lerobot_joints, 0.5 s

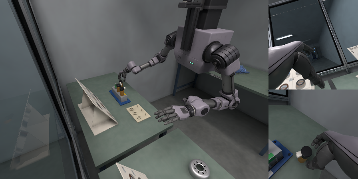R joints -20 45 103 4 -64 94, 386 -563 79, 19 8 -98, 37 -93 0, 55, tips 15 12 124, 24 82 125, 5 82 125, -11 40 66, -27 38 59. L joints -31 6 138 0 -17 24, 411 262 280, 78 -24 -58, -62 -22 -75, 96, tips 15 12 123, 26 -105 124, 5 -106 125, -16 -106 122, -40 -102 103. Torso joints 588. Base. Camera 730 686 786, -31 -78 -54, -93 37 0
{"right_j1.pos": -20.3, "right_j2.pos": 44.6, "right_j3.pos": 102.8, "right_j4.pos": 4.4, "right_j5.pos": -64.2, "right_j6.pos": 93.8, "right_grip.pos": 57, "right_thumb_x.pos": 14.9, "right_thumb_y.pos": 12.2, "right_thumb_z.pos": 124.2, "right_index_x.pos": 23.7, "right_index_y.pos": 82.2, "right_index_z.pos": 125.2, "right_middle_x.pos": 5.0, "right_middle_y.pos": 81.5, "right_middle_z.pos": 125.2, "right_ring_x.pos": -11.3, "right_ring_y.pos": 39.8, "right_ring_z.pos": 66.2, "right_little_x.pos": -27.1, "right_little_y.pos": 37.8, "right_little_z.pos": 59.3, "left_j1.pos": -31.4, "left_j2.pos": 6.1, "left_j3.pos": 138.3, "left_j4.pos": -0.3, "left_j5.pos": -17.2, "left_j6.pos": 24.2, "left_grip.pos": 100, "left_thumb_x.pos": 15.0, "left_thumb_y.pos": 12.0, "left_thumb_z.pos": 123.1, "left_index_x.pos": 25.9, "left_index_y.pos": -105.4, "left_index_z.pos": 124.4, "left_middle_x.pos": 5.0, "left_middle_y.pos": -106.2, "left_middle_z.pos": 125.3, "left_ring_x.pos": -16.1, "left_ring_y.pos": -106.3, "left_ring_z.pos": 121.7, "left_little_x.pos": -39.7, "left_little_y.pos": -102.0, "left_little_z.pos": 103.2, "t1.pos": 588.3, "forward.pos": 0.0, "left.pos": 0.0, "turn_left.pos": 0.0}

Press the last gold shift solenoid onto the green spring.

{"right_j1.pos": -14.3, "right_j2.pos": 38.2, "right_j3.pos": 98.1, "right_j4.pos": 1.1, "right_j5.pos": -64.4, "right_j6.pos": 88.2, "right_grip.pos": 54, "right_thumb_x.pos": 14.9, "right_thumb_y.pos": 13.0, "right_thumb_z.pos": 124.3, "right_index_x.pos": 23.6, "right_index_y.pos": 79.8, "right_index_z.pos": 125.6, "right_middle_x.pos": 5.0, "right_middle_y.pos": 80.4, "right_middle_z.pos": 125.5, "right_ring_x.pos": -11.3, "right_ring_y.pos": 40.8, "right_ring_z.pos": 66.2, "right_little_x.pos": -27.2, "right_little_y.pos": 37.9, "right_little_z.pos": 59.2, "left_j1.pos": -31.4, "left_j2.pos": 6.2, "left_j3.pos": 138.3, "left_j4.pos": -0.1, "left_j5.pos": -17.2, "left_j6.pos": 24.1, "left_grip.pos": 100, "left_thumb_x.pos": 15.0, "left_thumb_y.pos": 11.9, "left_thumb_z.pos": 123.1, "left_index_x.pos": 25.9, "left_index_y.pos": -105.4, "left_index_z.pos": 124.4, "left_middle_x.pos": 5.0, "left_middle_y.pos": -106.2, "left_middle_z.pos": 125.3, "left_ring_x.pos": -16.1, "left_ring_y.pos": -106.3, "left_ring_z.pos": 121.7, "left_little_x.pos": -39.7, "left_little_y.pos": -102.0, "left_little_z.pos": 103.2, "t1.pos": 588.3, "forward.pos": -0.1, "left.pos": 0.1, "turn_left.pos": 0.0}
